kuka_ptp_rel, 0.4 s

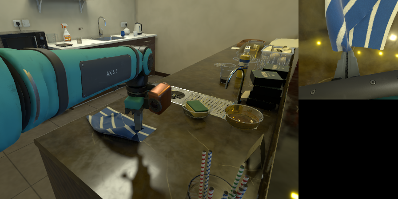R joints -19 4 93 0 82 86, 670 204 76, 0 0 -100, 92 39 0, 2. Camera 286 -139 424, 71 55 -44, 61 -79 0

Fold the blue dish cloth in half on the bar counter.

PTP_REL {A1 0.37, A2 4.49, A3 -4.64, A4 0.06, A5 0.48, A6 -12.43}
GRIP(3.6)
